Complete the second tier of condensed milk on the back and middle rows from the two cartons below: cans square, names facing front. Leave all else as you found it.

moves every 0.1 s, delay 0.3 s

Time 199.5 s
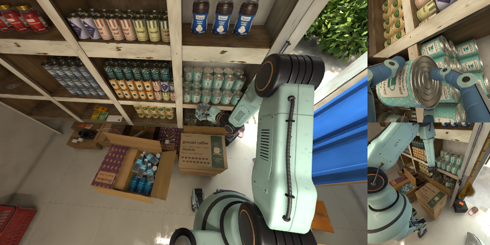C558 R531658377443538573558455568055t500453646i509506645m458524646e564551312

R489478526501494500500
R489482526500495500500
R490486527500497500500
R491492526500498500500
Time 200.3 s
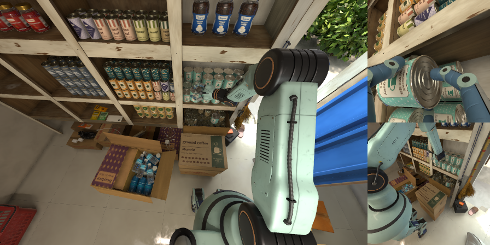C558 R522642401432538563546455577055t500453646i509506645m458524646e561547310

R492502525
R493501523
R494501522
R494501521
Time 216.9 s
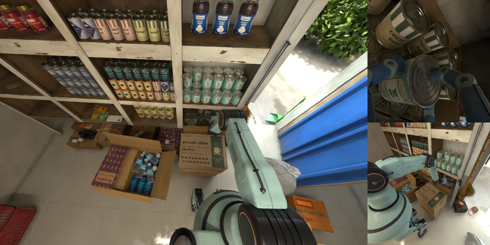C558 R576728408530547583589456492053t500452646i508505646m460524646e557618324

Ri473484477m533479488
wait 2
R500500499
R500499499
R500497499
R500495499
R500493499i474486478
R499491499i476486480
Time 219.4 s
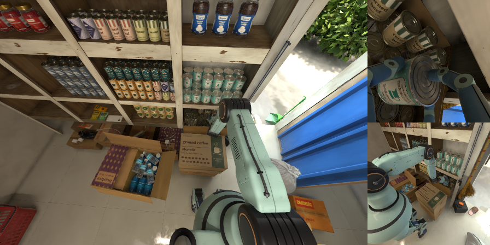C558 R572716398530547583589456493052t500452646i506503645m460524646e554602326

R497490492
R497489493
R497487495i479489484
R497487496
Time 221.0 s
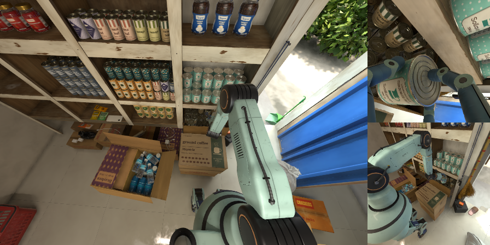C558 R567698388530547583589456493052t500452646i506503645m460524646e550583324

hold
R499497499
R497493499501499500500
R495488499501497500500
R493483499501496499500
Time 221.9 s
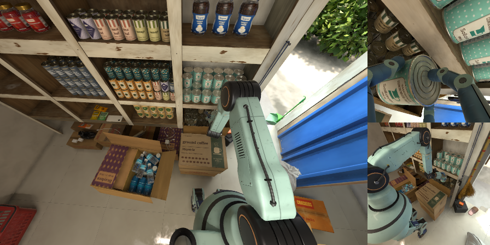C558 R564693387526546585589455496051t500452646i506503645m460524646e550579324

R484464498503491499500
R483465499503491500500
R482465501503490500500
R481466503502490500500
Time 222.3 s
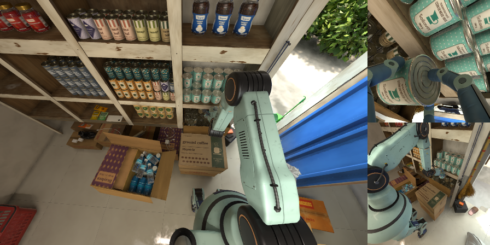C558 R558678386516542590589455505051t500452646i506503645m460524646e550568320

R480466505501491500500i482491487
R480466506501491500500
R480467508501490500500
R480467509500490500500
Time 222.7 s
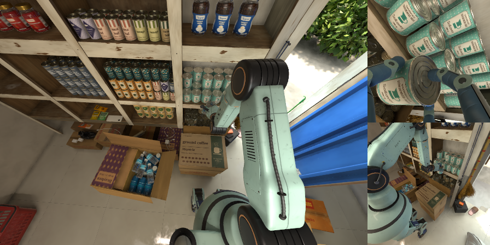C558 R549664387503539592588454516051t500452646i506503645m460524646e550555315

R481471510500491500500
R482474512500492500500i483491488m532476486
R485480514500493500500
R487484516500495500500
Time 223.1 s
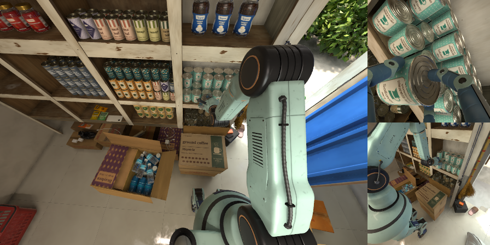C558 R540650390490538592584454528051t500452646i506504645m460524646e550544308

R489490519500496500500
R490495521500497500500
R492500522500498500500i483492489
R493501523500498500500
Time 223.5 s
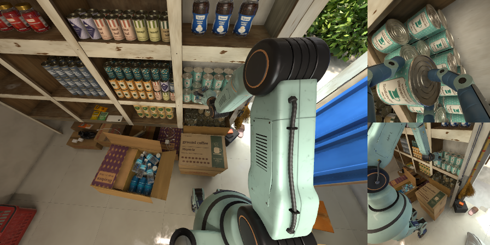C558 R534642397482538591582454535051t500452646i506503645m459524646e550539304

R494502523
R496502522501499500500
R497503519
R497502518i484492490m533476486
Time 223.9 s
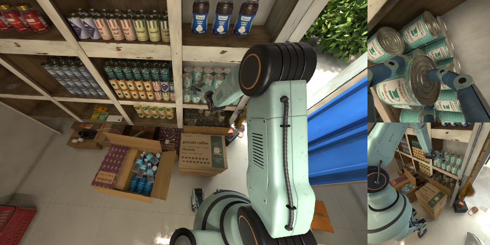C558 R530642407479539590580454538051t500452646i506504645m459524646e549542307

R498501515
R499501513
R499501511
R500500509
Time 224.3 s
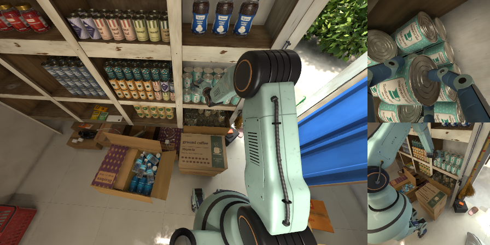C558 R528644416479538590580454538052t500452646i506504645m460524646e548548310

R500500505
R500499503
hold
R500499500
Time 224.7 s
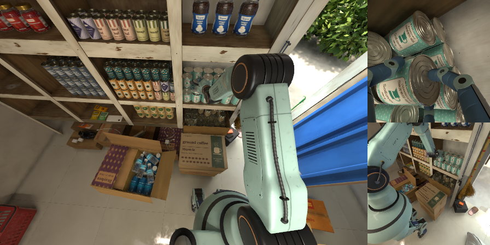C558 R528645420479538590580454538052t500452646i506504645m460524646e548551312

hold
hold
R500499500
R500499502
R500499504
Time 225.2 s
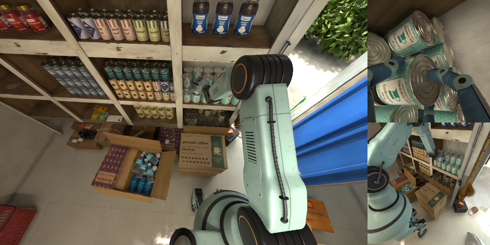C558 R528645421479538590580454538052t500452646i506504645m460524646e548551313

R500500505
R500501505
R500502504
R500502502
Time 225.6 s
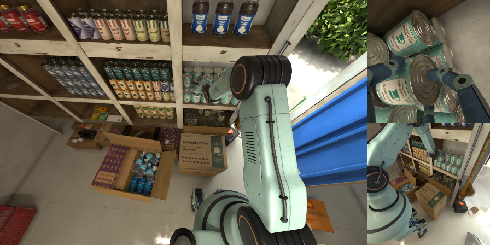C558 R528645422479538590580454538052t500452646i506504645m460524646e548552313

R500502501
R500502500
R500502500
R500501499
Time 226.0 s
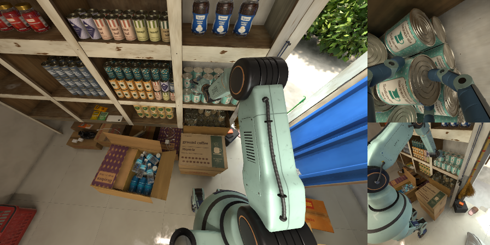C558 R528646424479538590580454538052t500452646i506504645m460524646e548554314

R500501499
hold
Ri485492490m533475485
R500501500
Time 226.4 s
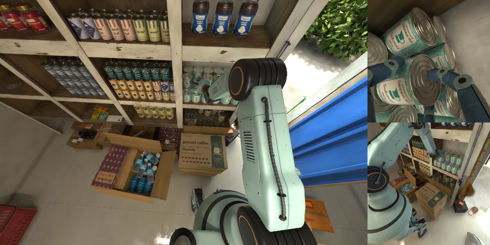C558 R528647424479538590580454538052t500453646i506504646m460524646e548554315

hold
R500502500t500521495i488493493m526481491
Rt500507499i496498498m509493499
Rt500499500i501500500m499500500
Rt500497500i502501500m497501500
Rt500495500i504502500m496502500
Rt500483500i526515500m485507500
Rt500485500i536520499
Rt500494500i537521498m494502500
Rt500505500i521512499m503498500
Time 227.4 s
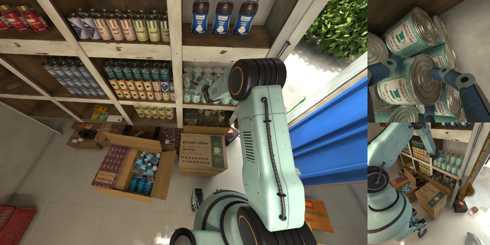C558 R528647424479538590580454538059t500449646i509506646m457526646e548555315

Rt500509500i508505500m507496500
hold
Rm503498500
hold
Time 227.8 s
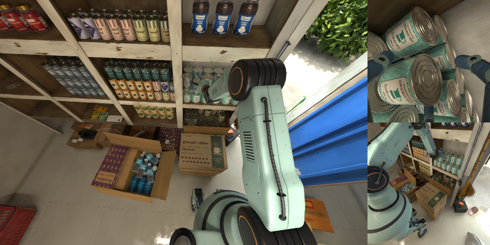C558 R528647424479538590580454538102t500438646i547527646m447531647e548555315

hold
R500500499
R500500497500501500500t500499500i499499500
R500500494500502500500t500503500i494496500m505497500
R500500492500503500500t500502500i498499500m502499500
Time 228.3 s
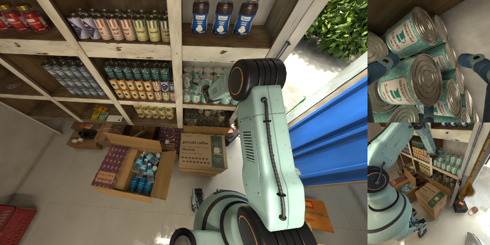C558 R528647424479538590580454538095t500444646i548528646m452528647e548555315

R499500491500503500500t500504500i495497500m505497500
R499500491501503500500i500500501m501499500
R500501492501503500500i496498500m504497500
R501501493500503500500i499500500m501500500
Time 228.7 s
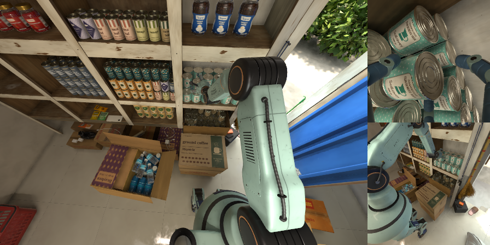C558 R528647421482538591581454536089t500446646i545526646m455526647e547554314

R500501495t500504500i494497500m505497500
R500500497500502500500t500505500i498499500m502499500
R500499497500503500500i495497500m506497500
R500499497t500510499i488493498m513493498
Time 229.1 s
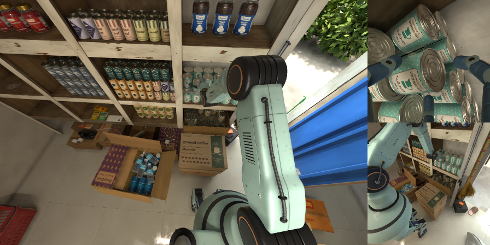C558 R528648418485538592583454532083t500449646i542525646m458525647e546552313

R499500497500502500500t500502500i497498500m503498500
R500501497500502500500t500508500i492495499m508495499
R500501497500502500500t500501501i503502501m497502501
R500500497500502500500t500503501i501500501m499500501
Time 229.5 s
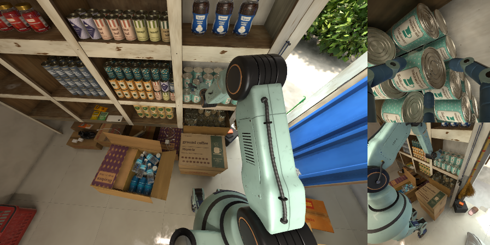C558 R528647417488538592584454530064t500457646i533520646m467519646e545551312

R499501498t500501500i502501501
R499501498500502500500t500501500m501500500
R499502498t500504499i494497499m506497499
R499501498500501500500t500505500i496498500m504498500
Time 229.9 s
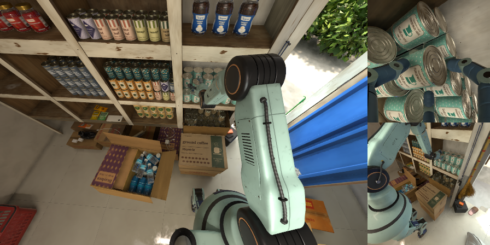C558 R528647415491537592584454527063t500460647i534520647m466519647e544551312

R500502498500501500500t500507499i491495498m509495498
R500501498500502500500t500503500i497498500m503498500
R500502498t500504499i495497499m505497499
R500501498500502500500t500509498i489494497m511493497
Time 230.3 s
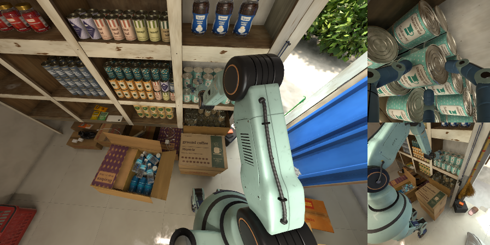C558 R528648415492538592585454526053t500465646i530517646m470517646e543551312

R500501498t500501500i498499500m502499500
R499501498500501500500t500507499i492495498m508495498
R499501499500501500500t500499501i502501501m499501501
R500501499t500504499i495497499m505497499
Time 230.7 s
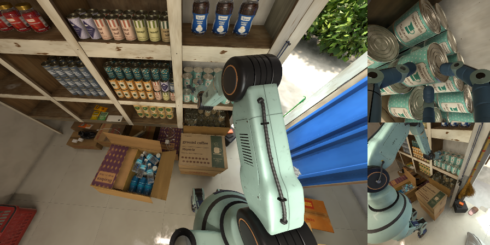C558 R528649414495538593586454523034t500472645i521512644m479512644e542551312

R500501499500501500500t500498501i502501502m498501502
Rt500502500i497498500m502499500
Rt500499502i505503502m495503502
Rt500499501
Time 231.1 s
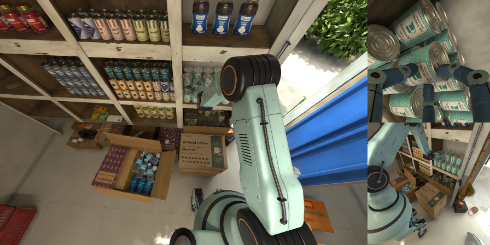C558 R528649413496538593586454522029t500474645i519511644m482510644e541551312

hold
hold
hold
R500499501
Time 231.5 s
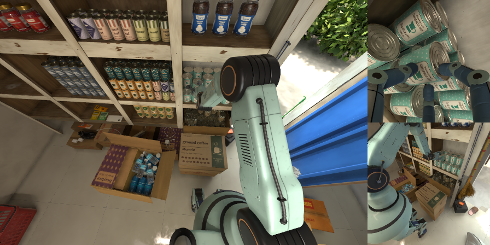C558 R528649413497538593586454522036t500473647i522513646m478513646e541551312

R500500502
R500500503
R500500504
R500500504
R500500505
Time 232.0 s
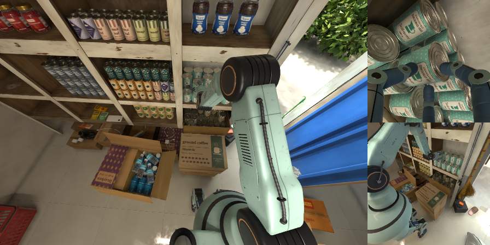C558 R528649414497538593586454522038t500473647i523514647m477513647e541551312

R500500506
R500500507
R500501506
R500501506
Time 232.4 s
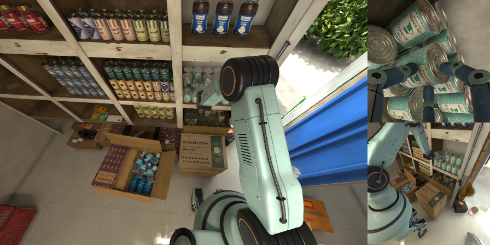C558 R528649416497538593586454522038t500473647i523514647m477513647e541552312

R500500507
R500500507
R501500507
R501500506
